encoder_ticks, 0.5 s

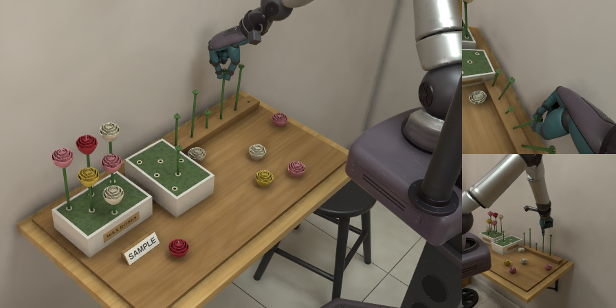R joints 22 49 40 99 -32 11 -11, 592 142 955, 0 0 -100, 77 64 0, 0, tips 15 33 125, 17 51 125, 7 44 67, -10 41 59, -21 41 54. Torso joints 757. Base. Camera -476 985 1848, 58 -49 -65, -59 -80 7
2297,2610,2501,3171,1682,2170,1921,0,15,33,125,17,51,125,7,44,67,-10,41,59,-21,41,54,757,0,0,2048

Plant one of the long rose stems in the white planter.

2380,2498,2643,3154,1740,2326,1914,0,17,42,123,18,48,124,7,44,67,-10,42,59,-21,41,54,757,0,0,2048
